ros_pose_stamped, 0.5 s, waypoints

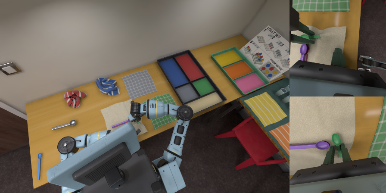R 478 -221 835, 0 0 -100, 15 -99 0, 22. L 376 -180 838, 20 -50 -84, -96 9 -28, 0. Base. Camera 124 -91 1943, 41 -22 -89, -39 -92 4
right_pose: {position: {x: 0.4781, y: -0.2206, z: 0.8351}, orientation: {x: 0.997, y: 0.077, z: -0.001, w: 0.002}}
right_gripper: {position: 0.0220}
left_pose: {position: {x: 0.3760, y: -0.1804, z: 0.8378}, orientation: {x: 0.622, y: -0.732, z: 0.265, w: 0.087}}
left_gripper: {position: 0.0000}
base: {forward: 0.0000, left: 0.0000, turn_left: 0.000}

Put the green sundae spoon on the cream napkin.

right_pose: {position: {x: 0.4782, y: -0.2206, z: 0.8351}, orientation: {x: 0.997, y: 0.077, z: -0.001, w: 0.002}}
right_gripper: {position: 0.0133}
left_pose: {position: {x: 0.3761, y: -0.1806, z: 0.8349}, orientation: {x: 0.622, y: -0.732, z: 0.263, w: 0.087}}
left_gripper: {position: 0.0025}
